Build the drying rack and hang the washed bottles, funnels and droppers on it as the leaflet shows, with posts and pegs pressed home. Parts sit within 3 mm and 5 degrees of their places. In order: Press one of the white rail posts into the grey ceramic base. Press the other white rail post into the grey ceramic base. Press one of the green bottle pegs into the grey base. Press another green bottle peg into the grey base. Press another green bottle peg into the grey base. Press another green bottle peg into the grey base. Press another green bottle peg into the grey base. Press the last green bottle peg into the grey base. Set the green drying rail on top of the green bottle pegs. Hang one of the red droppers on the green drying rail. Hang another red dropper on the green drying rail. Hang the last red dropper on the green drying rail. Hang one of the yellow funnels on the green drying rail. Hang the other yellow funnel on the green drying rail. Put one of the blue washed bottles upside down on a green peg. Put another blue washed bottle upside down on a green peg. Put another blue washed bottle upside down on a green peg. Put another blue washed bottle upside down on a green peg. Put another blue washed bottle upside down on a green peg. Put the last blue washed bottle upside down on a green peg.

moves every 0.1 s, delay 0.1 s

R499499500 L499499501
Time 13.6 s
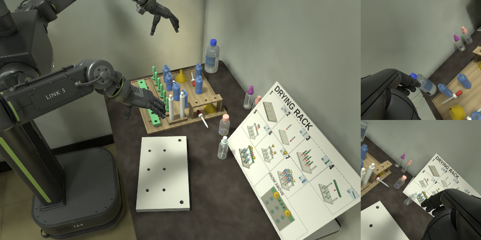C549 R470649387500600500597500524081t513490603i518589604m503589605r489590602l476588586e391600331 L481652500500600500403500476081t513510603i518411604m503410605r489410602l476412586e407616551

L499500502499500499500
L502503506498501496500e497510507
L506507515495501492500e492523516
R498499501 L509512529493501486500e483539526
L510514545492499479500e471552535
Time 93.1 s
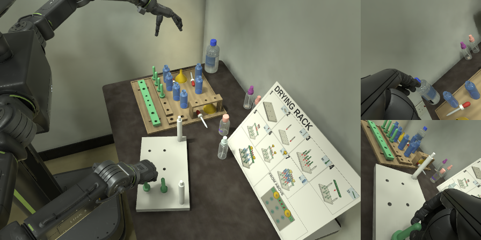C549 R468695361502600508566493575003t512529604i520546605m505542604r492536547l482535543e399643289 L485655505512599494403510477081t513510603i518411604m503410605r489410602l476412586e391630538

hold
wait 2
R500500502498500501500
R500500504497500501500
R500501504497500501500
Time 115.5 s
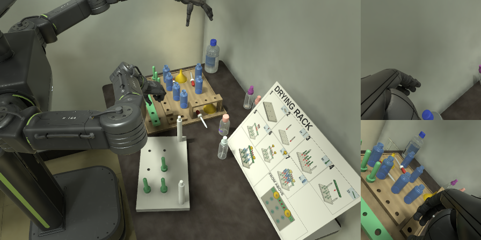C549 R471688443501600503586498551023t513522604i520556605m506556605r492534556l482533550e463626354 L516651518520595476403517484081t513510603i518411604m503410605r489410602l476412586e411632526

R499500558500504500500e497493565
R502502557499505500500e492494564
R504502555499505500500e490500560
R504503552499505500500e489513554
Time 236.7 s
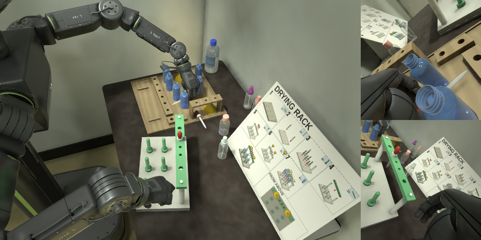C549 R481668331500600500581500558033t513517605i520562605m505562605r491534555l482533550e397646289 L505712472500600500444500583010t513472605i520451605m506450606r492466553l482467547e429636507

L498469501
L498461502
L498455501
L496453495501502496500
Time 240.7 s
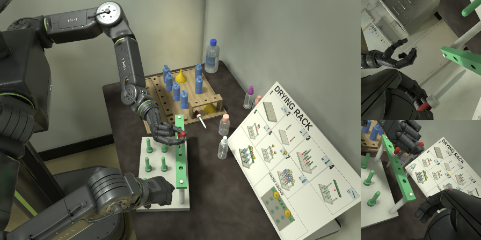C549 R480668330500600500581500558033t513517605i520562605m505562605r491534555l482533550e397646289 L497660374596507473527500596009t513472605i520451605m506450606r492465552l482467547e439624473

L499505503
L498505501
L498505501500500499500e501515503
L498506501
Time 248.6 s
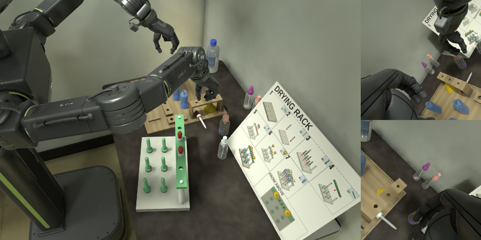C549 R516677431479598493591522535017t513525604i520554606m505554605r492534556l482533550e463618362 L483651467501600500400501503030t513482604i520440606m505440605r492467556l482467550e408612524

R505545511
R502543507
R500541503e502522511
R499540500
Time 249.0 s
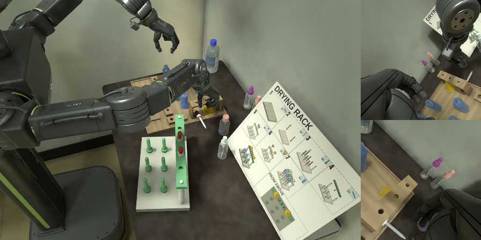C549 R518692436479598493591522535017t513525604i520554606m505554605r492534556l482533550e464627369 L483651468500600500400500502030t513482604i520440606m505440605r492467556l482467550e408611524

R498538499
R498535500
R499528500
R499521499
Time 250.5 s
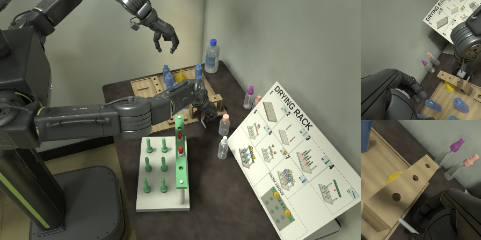C549 R518711436480598494591521535017t513525604i520554606m505554605r492534556l482533550e465637372 L483651468500600500400500502030t513482604i520440606m505440605r492467556l482467550e408611524

hold
hold
R498504499
R497508500
R498510500
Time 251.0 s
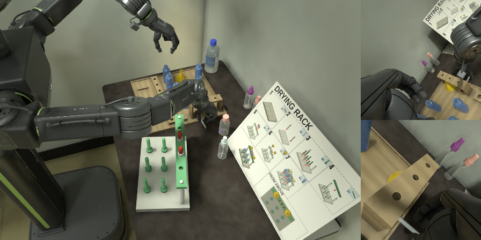C549 R518711436480598494591521535017t513525604i520554606m505554605r492534556l482533550e465637372 L483651468500600500400500502030t513482604i520440606m505440605r492467556l482467550e408611524

R499510500
R499508499
R499506499
R498504499
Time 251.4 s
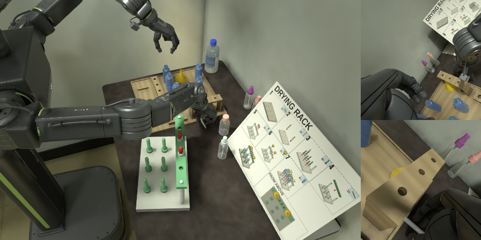C549 R518715436480598494591521535017t513525604i520554606m505554605r492534556l482533550e464639373 L483651468500600500400500502030t513482604i520440606m505440605r492467556l482467550e408611524

hold
hold
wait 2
Rt500505500i500494500m500495500
hold
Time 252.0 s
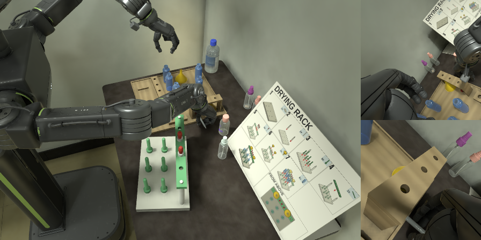C549 R518716436480598494591521535017t513525604i520554606m505554605r492534556l482533550e464640373 L483651468500600500400500502030t513482604i520440606m505440605r492467556l482467550e408611524

Rt500505500i500493499m500495500
Rt500505500i500493499m500495500
Rt500504500i500494500m500495500
Rt500502500i500496500m500495500
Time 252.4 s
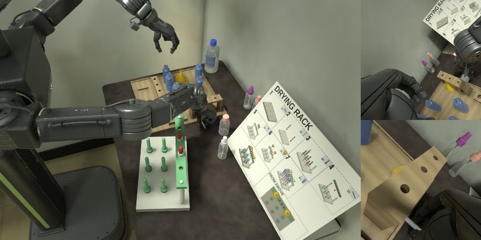C549 R518716436480598494591521535005t513530605i520547605m505548605r492534556l482533550e464640373 L483651468500600500400500502030t513482604i520440606m505440605r492467556l482467550e408611524

Rt500504499i499498499m500499499
Rt500506498m500499499r500500498l500500498
hold
Rr500500497l500500498
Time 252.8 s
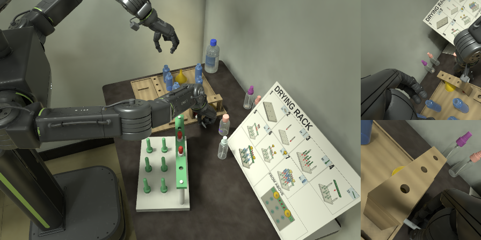C549 R518716436480598494591521535003t513531605i520545606m506546606r492534555l482533550e464640373 L483651468500600500400500502030t513482604i520440606m505440605r492467556l482467550e408611524

Rt501504499
hold
hold
R499496498
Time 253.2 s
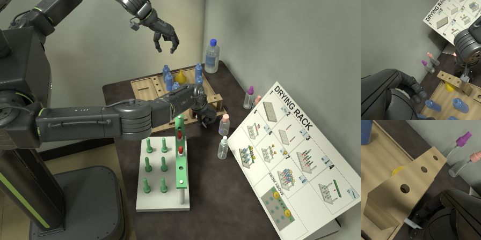C549 R518716436480598494591521535002t513532605i520546606m506547606r492534553l482533548e464640373 L483651468500600500400500502030t513482604i520440606m505440605r492467556l482467550e408611524

R500492497
R501489493e501493496
R502487488i500497499m500498499r500501499l500501499e501489492
R504486481e501490485
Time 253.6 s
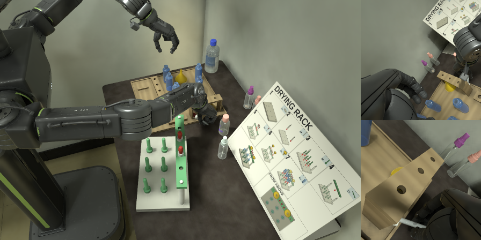C549 R518714436480598494591521535000t513533604i520545605m505545605r492534552l482533548e465639372 L483651468500600500400500502030t513482604i520440606m505440605r492467556l482467550e408611524

R505485476e501491481
R505482476i499497499
R505478478501500500500
R502469485502501500500t500502499i499499500 L499500500
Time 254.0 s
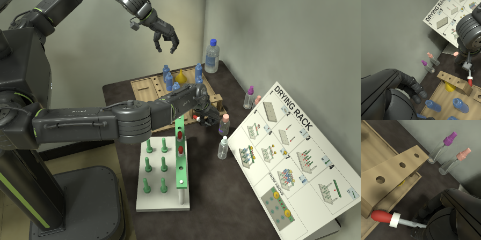C549 R520709429480598494591521535000t513534604i520544605m506544604r492535552l482534547e465635366 L483651468500600500400500502030t513482604i520440606m505440605r492467556l482467550e408611524

R499462492504502500500
R496458499507503500500i500499500
R493461503510504500500e497482484
R490467508514506501500t500501500
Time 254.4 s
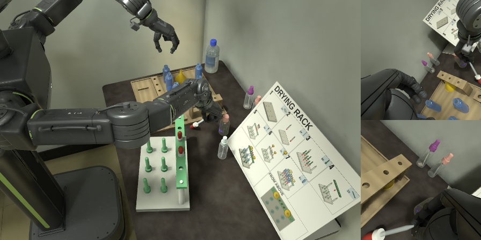C549 R521698426480598498592519534000t513535603i519543605m506544604r492535552l482534547e465629359 L483651468500600500400500502030t513482604i520440606m505440605r492467556l482467550e408611524

R487473511517507501500
R485477513520508501500
R485479513520509500500
R485480513521509500500
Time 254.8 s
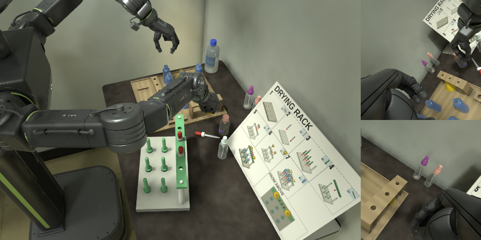C549 R517688429480597517595514530000t513535604i520543605m506544604r492535552l482534547e463625353 L483651468500600500400500502030t513482604i520440606m505440605r492467556l482467550e408611524

R485480514521509500500
R484480514521509500500e496499484
R484481514520509500500
R484481514520509500500
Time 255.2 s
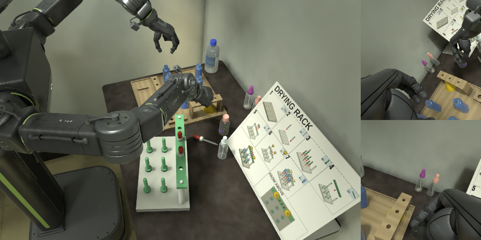C549 R513681435484589542597507522000t513535604i520543605m506544605r492535552l482534547e462624346 L483651468500600500400500502030t513482604i520440606m505440605r492467556l482467550e408611524

R484483514521508500500
R483487512521508501500
R483493510521508501500
R483498508521509500500
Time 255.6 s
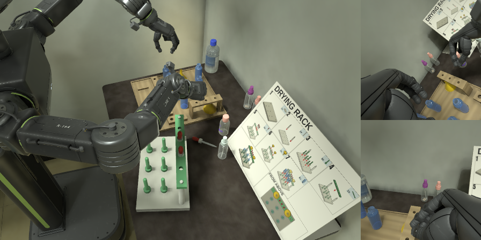C549 R508675440489577563599503513000t513535604i520543605m506544605r492535552l482534547e461627341 L483651468500600500400500502030t513482604i520440606m505440605r492467556l482467550e408611524

R483501506521509500500
R483502505521509500500
R483503505521509500500e493544491
R483503506521509500500
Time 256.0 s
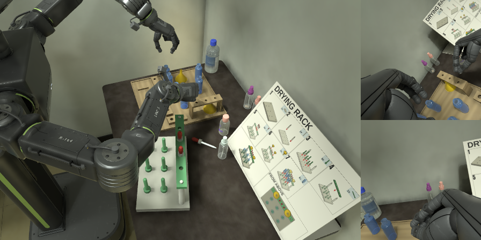C549 R502675443497560580600502503000t513535604i520543605m506544605r492535552l482534547e459639336 L483651468500600500400500502030t513482604i520440606m505440605r492467556l482467550e408611524

R483503506521509500500
R482503506521509500500
R482503506521509500500e483559503 L499499499
R482503506521509499500e478563507 L500499496
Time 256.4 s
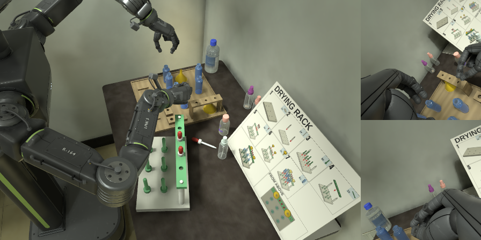C549 R497675446505540592600502493000t513535604i520543605m506544605r492535552l482534547e456654334 L483651468500600500400500502030t513482604i520440606m505440605r492467556l482467550e408611524

R483503507521509499500e473565511 L501499492
R484503506520509500500e470562515 L503499486
R485504506519509500500e468558517 L504500479
R488504505516508500500e469550518 L505500473
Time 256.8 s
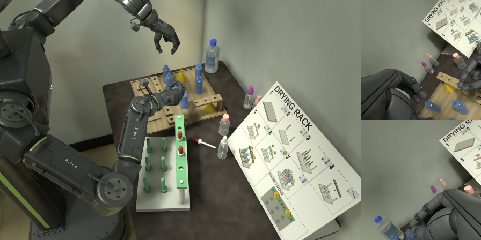C549 R492675449515517597599504485000t513535604i520543605m506544605r492535552l482534547e449674337 L484651466500600500400500502030t513482604i520440606m505440605r492467556l482467550e410611523

R490503504514506500500e471541517 L506500469
R492503503510505500500e476531515 L506499470
R494502502507504500500e481523512 L505500473e514492480
R496502501e488514508 L504500480e509490483
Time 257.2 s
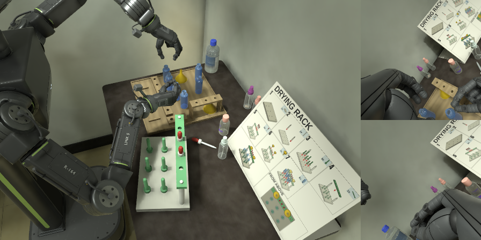C549 R489675450522501598597508478000t513535604i520543605m506544605r492535552l482534547e439688342 L486651456500600500400500502030t513482604i520440606m505440605r492467556l482467550e415609516

L502500486e505490487
L501499492e502493492
hold
hold
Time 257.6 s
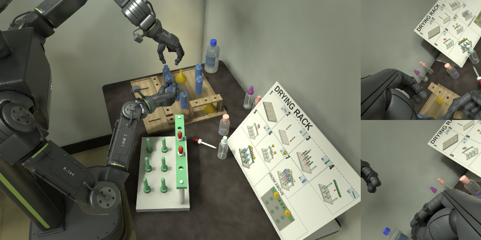C549 R488676450524498597597509476000t513535604i520543605m506544605r492535552l482534547e436692344 L488651451500600500400500502030t513482604i520440606m505440605r492467556l482467550e418606512

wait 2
R499499500
hold
R499499501 L499499501
hold
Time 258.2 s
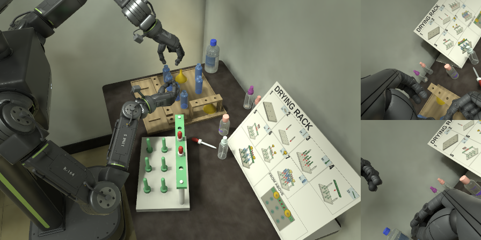C549 R488676450524498597597509476000t513535604i520543605m506544605r492535552l482534547e436692344 L488651450500600500400500502030t513482604i520440606m505440605r492467556l482467550e418605511

hold
hold
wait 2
R499499499 Li500499500
R499498497499499500500t500499500i500501500m500501500 Lt500501500m500499500
